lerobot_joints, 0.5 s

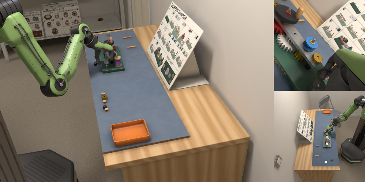R joints 1 23 125 -96 30, 445 -299 50, -5 -9 -99, 90 -44 0, 12, tips 18 28 107, 18 64 108, 6 45 64, -10 42 57. Torso joints 700. Base. Camera -562 -1234 780, 66 50 -55, 57 -82 -6
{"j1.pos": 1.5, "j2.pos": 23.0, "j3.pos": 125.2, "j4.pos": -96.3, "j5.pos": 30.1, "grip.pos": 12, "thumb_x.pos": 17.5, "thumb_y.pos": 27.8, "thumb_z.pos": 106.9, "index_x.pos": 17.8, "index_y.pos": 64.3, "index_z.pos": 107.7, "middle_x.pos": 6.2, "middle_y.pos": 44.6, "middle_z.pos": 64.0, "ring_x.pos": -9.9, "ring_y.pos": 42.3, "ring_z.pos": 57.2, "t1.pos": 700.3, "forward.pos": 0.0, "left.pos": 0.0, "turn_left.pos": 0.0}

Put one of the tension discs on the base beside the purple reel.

{"j1.pos": 0.1, "j2.pos": 22.7, "j3.pos": 123.6, "j4.pos": -93.1, "j5.pos": 29.7, "grip.pos": 0, "thumb_x.pos": 17.2, "thumb_y.pos": 29.9, "thumb_z.pos": 105.3, "index_x.pos": 18.5, "index_y.pos": 59.5, "index_z.pos": 105.7, "middle_x.pos": 6.2, "middle_y.pos": 44.6, "middle_z.pos": 63.9, "ring_x.pos": -9.8, "ring_y.pos": 41.5, "ring_z.pos": 57.7, "t1.pos": 700.3, "forward.pos": 0.0, "left.pos": 0.0, "turn_left.pos": 0.0}
